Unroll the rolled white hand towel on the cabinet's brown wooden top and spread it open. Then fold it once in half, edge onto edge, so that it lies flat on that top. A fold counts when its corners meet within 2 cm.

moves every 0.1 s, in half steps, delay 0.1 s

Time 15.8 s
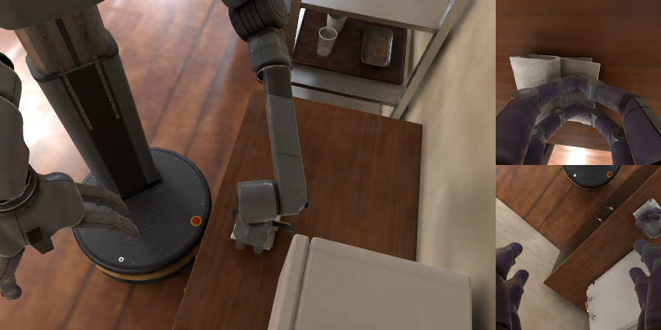C560 R441646301500600500586500551151t522413676i522587676m478587676r478413676e334594310 L513751348503599512475512404000t522505675i522492675m478494675r478506675e512657442

L500500504t500503502i500508498m500507498r500494498
L501500508t500544509i500459508m500458509r500543509
L503500510t500576502i500434504m500423502r500577502
L503502508t500573499i500419496m500422498r500578498
L501514508t500567487i500441489m500441487r500573486
L501518508t500542484i500463488m500465486r500552481
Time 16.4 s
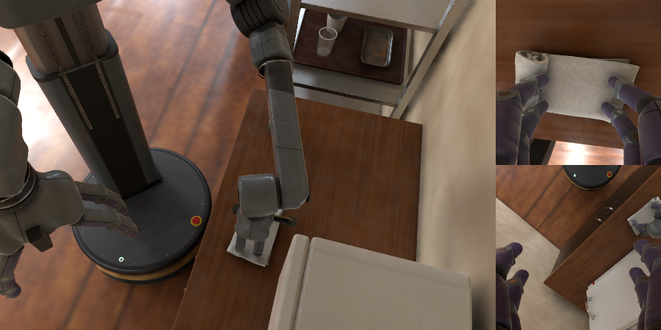C560 R441646302500600500586500551151t522413676i522587676m478587676r478413676e334594310 L513749349503599511475511404110t522566682i522436682m478431682r478559682e513656445

R503502494 L503514506t500526487i500487495m500484493r500534484
L503506506i500503501m500503501
L501500508t500500499i500509504m500511506r500504498
L499498510t501494504i500508504m500511505r500495503
L501498510t501489507i500505502r500486508
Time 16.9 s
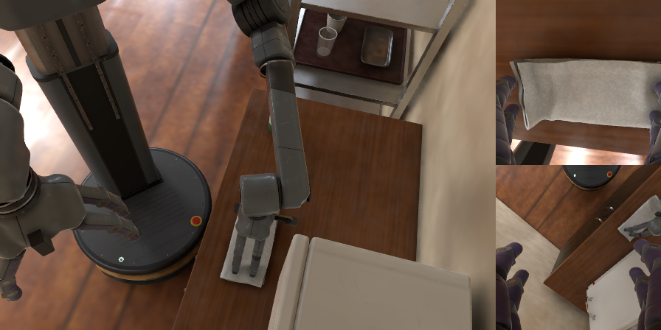C560 R442647301500600500586500551151t522413676i522587676m478587676r478413676e334594310 L514751351503599511475512404151t522608664i522408674m478406673r478613663e513656446

R500500500 L503500508t500487508m500503501r500479511
L503504508t500487507r500479510
L503508510t500487506r500481508
L503508514t500488505r500484506
L503510516504500500500t500489505r500485506
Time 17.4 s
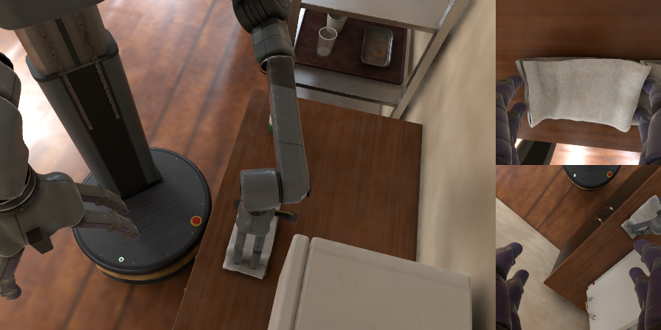C560 R441646301500600500586500551151t522413676i522587676m478587676r478413676e334594311 L514750353503600510475510404151t522593674i522413676m478412676r478592674e514656449

L503510516t500490504
L503510516r500489504
L503510516t500493502
L503510516r500492503
L505510516
